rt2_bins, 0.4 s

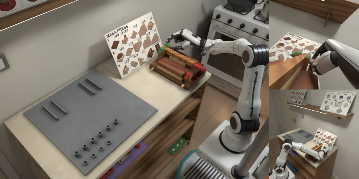R 707 -163 135, 68 39 -62, 66 3 75, 14, tips 21 42 177, 22 92 178, 9 62 102, -14 58 92, -30 56 83. Base. Camera -102 957 1070, 51 -49 -71, -69 -72 1

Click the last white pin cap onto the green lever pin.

0 127 127 130 128 128 128 219 128 124 129 127 132 128 128 128 130 128 128 128 128 127 129 128 128 128
